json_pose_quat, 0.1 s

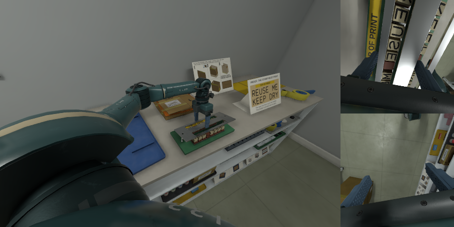R 306 -329 1148, 0 0 -100, 0 100 0, 110. L 552 264 939, -7 -20 -98, -30 -93 21, 75. Base. Head 44 38. Camera 92 60 1368, 57 55 -61, 70 -72 0
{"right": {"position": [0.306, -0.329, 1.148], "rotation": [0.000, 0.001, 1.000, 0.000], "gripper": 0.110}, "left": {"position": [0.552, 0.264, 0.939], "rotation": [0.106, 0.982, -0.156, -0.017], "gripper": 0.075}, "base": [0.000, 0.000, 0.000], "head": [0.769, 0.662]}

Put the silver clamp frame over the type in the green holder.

{"left": {"position": [0.551, 0.264, 0.933], "gripper": 0.062}, "head": [0.766, 0.662]}
